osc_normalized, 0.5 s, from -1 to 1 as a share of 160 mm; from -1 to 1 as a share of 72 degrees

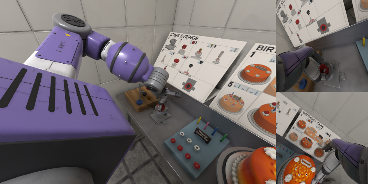R 477 -85 386, 0 0 -100, 100 0 0, 96, tips 15 -12 123, 21 106 124, 4 106 125, -13 107 122. L 469 353 85, -1 0 -100, -85 -52 1, 29, tips 14 -23 124, 24 -66 125, 6 -67 125, -10 -43 55. Base. Head 58 35. Camera 152 74 458, 43 69 -58, 85 -53 0

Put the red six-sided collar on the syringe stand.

[0.000, 0.000, 0.000, 0.000, 0.000, 0.000, -1.00, 0.000, 0.000, 0.000, 0.000, 0.000, 0.000, 0.000, 0.000, 0.000, 0.000, 0.000, 0.000, -0.001, -0.002, 0.000, 0.000, 0.000, 0.000, 0.30, -0.005, 0.131, 0.030, 0.013, -0.074, 0.015, 0.005, -0.070, 0.020, 0.000, 0.000, 0.000, 0.000, 0.000, 0.000, 0.000, 0.000]
